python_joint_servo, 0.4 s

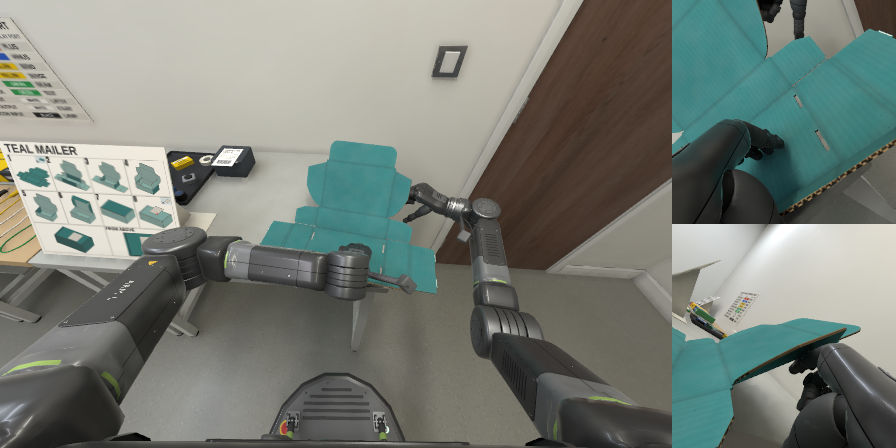R joints 37 16 6 61 94 -77 -79, 596 -187 904, 33 69 -65, 31 57 76, 71, tips 15 -12 123, 14 106 123, 6 43 74, -10 40 66, -21 39 60. L joints 67 14 -90 116 27 -93 85, 378 -57 865, 3 -1 -100, -97 23 -3, 96, tips 15 10 123, 21 -104 125, 3 -107 125, -12 -106 121, -28 -103 103. Torso joints 295. Base. Camera 91 -1 1384, 67 1 -75, 1 -100 0
right.servo_j([0.654, 0.275, 0.109, 1.061, 1.635, -1.345, -1.385])
right.gripper.move(0.071)
right.move_thumb(0.015, -0.012, 0.123)
right.move_index(0.014, 0.106, 0.123)
right.move_middle(0.006, 0.043, 0.074)
right.move_ring(-0.010, 0.040, 0.066)
right.move_little(-0.021, 0.039, 0.060)
left.servo_j([1.176, 0.249, -1.571, 2.033, 0.470, -1.615, 1.485])
left.gripper.move(0.096)
left.move_thumb(0.015, 0.010, 0.123)
left.move_index(0.021, -0.104, 0.125)
left.move_middle(0.003, -0.107, 0.125)
left.move_ring(-0.012, -0.106, 0.121)
left.move_little(-0.028, -0.103, 0.103)
torso.move(0.295)
base.move(0.000, 0.000, 0.000)

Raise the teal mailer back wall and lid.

right.servo_j([0.610, 0.300, 0.089, 1.211, 1.621, -1.379, -1.302])
right.gripper.move(0.072)
right.move_index(0.017, 0.108, 0.123)
right.move_middle(0.006, 0.043, 0.075)
right.move_ring(-0.010, 0.040, 0.065)
left.servo_j([1.170, 0.246, -1.571, 2.015, 0.493, -1.607, 1.476])
left.move_thumb(0.015, 0.010, 0.122)
left.move_index(0.021, -0.106, 0.125)
left.move_middle(0.005, -0.104, 0.126)
left.move_ring(-0.012, -0.106, 0.122)
left.move_little(-0.028, -0.104, 0.103)
